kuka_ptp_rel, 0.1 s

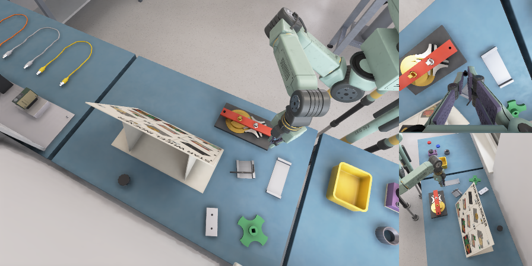R joints 27 113 -70 113 -61 98 -118, 549 240 113, 0 1 -100, -51 86 1, 8. Torso joints 569. Base. Camera 823 507 776, -1 -40 -92, -100 -2 2

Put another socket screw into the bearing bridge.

PTP_REL {A1 0.44, A2 -0.29, A3 0.41, A4 0.48, A5 0.01, A6 0.24, A7 -0.89}
GRIP(6.0)
